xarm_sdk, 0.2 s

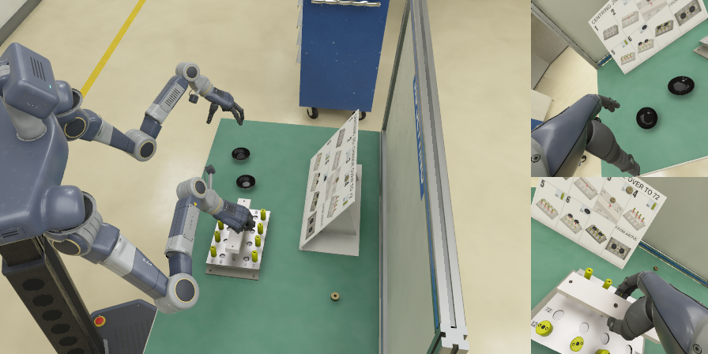R 504 -55 102, 8 16 -98, 89 -45 0, 35, tips 16 21 124, 23 71 125, 7 71 125, -10 42 56, -22 41 51. L 580 391 151, 0 0 -100, -94 33 0, 96, tips 15 12 123, 23 -106 124, 6 -106 125, -10 -40 66, -21 -39 60. Base. Camera 292 -1068 1394, 20 66 -72, 95 -31 -2
right.set_servo_cartesian([504.3, -55.1, 101.8, -180.0, -10.2, 63.5])
right.set_gripper_position(313)
right.move_thumb(15.5, 20.8, 123.9)
right.move_index(23.5, 71.1, 124.9)
right.move_middle(6.6, 71.2, 124.7)
right.move_ring(-9.7, 42.2, 56.1)
right.move_little(-21.9, 41.4, 51.2)
left.set_servo_cartesian([580.2, 390.9, 151.0, 179.9, 0.2, -109.3])
left.set_gripper_position(850)
left.move_thumb(15.1, 12.3, 123.0)
left.move_index(23.2, -105.6, 124.3)
left.move_middle(6.0, -106.2, 125.3)
left.move_ring(-9.7, -39.7, 66.5)
left.move_little(-21.0, -38.9, 60.1)
base.move(0.0, 0.0, 0.0)

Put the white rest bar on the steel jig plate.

right.set_servo_cartesian([503.8, -49.2, 89.5, -179.9, -10.5, 63.3])
right.set_gripper_position(184)
right.move_thumb(18.0, 45.7, 116.9)
right.move_index(22.4, 58.7, 121.9)
right.move_middle(6.0, 59.8, 120.9)
right.move_ring(-9.8, 42.3, 55.8)
right.move_little(-21.3, 40.6, 52.0)
left.set_servo_cartesian([580.0, 390.7, 151.0, 179.9, 0.2, -109.3])
left.move_thumb(15.0, 12.0, 123.1)
left.move_index(22.6, -105.7, 124.2)
left.move_middle(5.5, -106.2, 125.3)
left.move_ring(-9.8, -39.8, 66.2)
left.move_little(-21.4, -39.1, 60.7)
